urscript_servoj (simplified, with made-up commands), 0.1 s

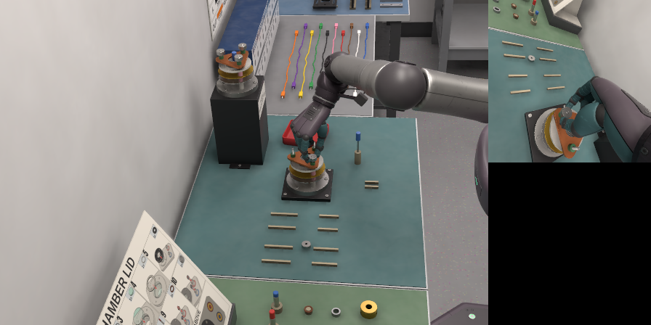R joints -31 66 -71 100 102 87 -121, 552 -24 126, 0 0 -100, 62 79 0, 8, tips 15 31 125, 15 62 125, 6 45 63, -10 41 56, -22 42 51. Torso joints 753. Base. Camera 308 1378 1180, 23 -77 -60, -97 -23 -8
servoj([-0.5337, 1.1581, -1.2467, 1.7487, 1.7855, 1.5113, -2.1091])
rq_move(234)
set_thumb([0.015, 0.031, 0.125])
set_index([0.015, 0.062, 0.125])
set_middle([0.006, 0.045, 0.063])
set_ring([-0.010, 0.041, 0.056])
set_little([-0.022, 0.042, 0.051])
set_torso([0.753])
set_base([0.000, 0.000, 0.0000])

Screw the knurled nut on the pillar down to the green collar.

rq_move(220)
set_thumb([0.014, 0.026, 0.125])
set_index([0.016, 0.067, 0.125])
set_middle([0.006, 0.044, 0.066])
set_ring([-0.010, 0.040, 0.059])
set_little([-0.022, 0.041, 0.053])
